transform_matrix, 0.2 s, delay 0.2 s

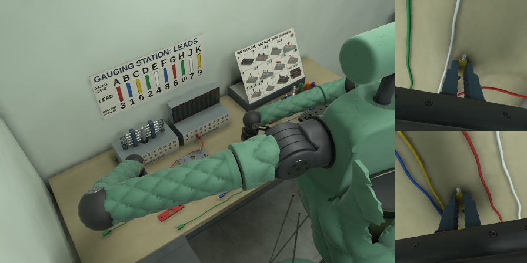R 572 119 19, 0 0 -100, -100 -2 0, 11. L 495 685 19, 0 0 -100, 96 29 0, 11. Base. Camera -453 634 1332, 68 -17 -72, -29 -96 -5
right matrix: 0.018 -1.000 -0.003 0.572 -1.000 -0.018 -0.002 0.119 0.002 0.003 -1.000 0.019; gripper: 0.011
left matrix: -0.290 0.957 -0.002 0.495 0.957 0.290 -0.003 0.685 -0.002 -0.002 -1.000 0.019; gripper: 0.011
base: 0.000 0.000 0.000

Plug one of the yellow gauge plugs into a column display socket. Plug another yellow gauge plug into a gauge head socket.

right matrix: 0.243 -0.970 -0.002 0.597 -0.970 -0.243 -0.003 0.123 0.003 0.002 -1.000 0.115; gripper: 0.000
left matrix: -0.089 0.996 -0.003 0.524 0.996 0.089 -0.003 0.658 -0.003 -0.003 -1.000 0.116; gripper: 0.000
